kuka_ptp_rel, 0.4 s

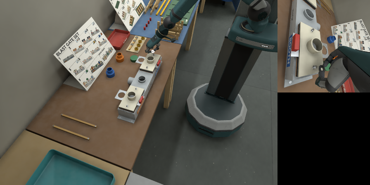R joints 60 44 100 2 -26, 358 -523 924, -23 -13 -96, 77 -63 -10, 8, tips 18 30 107, 18 61 108, 7 45 65. Torso joints 705. Base. Camera 1316 -50 1801, -53 -34 -78, -49 87 -4

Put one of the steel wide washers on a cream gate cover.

PTP_REL {A1 -0.74, A2 -0.38, A3 1.26, A4 -0.84, A5 -0.10}
GRIP(6.0)
SET_thumb({thumb_x -0.5, thumb_y -1.8, thumb_z 0.5})
SET_index({index_x -0.7, index_y 2.1, index_z 1.1})
